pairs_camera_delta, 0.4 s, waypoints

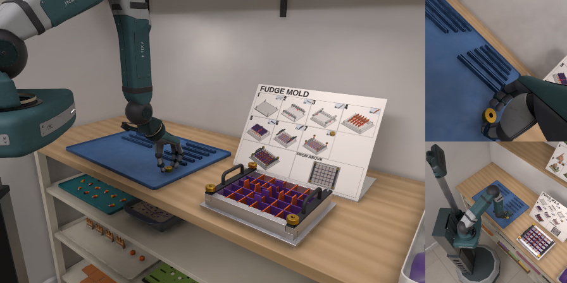R -143 80 1098, 0 95 32, 65 -24 72, 34, tips 15 23 124, 24 71 125, 6 72 125. Base. Camera 1309, 0 -95 -33

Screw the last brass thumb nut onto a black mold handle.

position x=+1 y=+6 z=+1 rotation rx=+0.0 ry=+0.1 rz=-0.1 grip=-14 thumb thumb_x=+0 thumb_y=+7 thumb_z=+0 index index_x=+0 index_y=-9 index_z=+0 middle middle_x=+0 middle_y=-7 middle_z=+0 | base forward=+0 left=+0 turn_left=+0.0
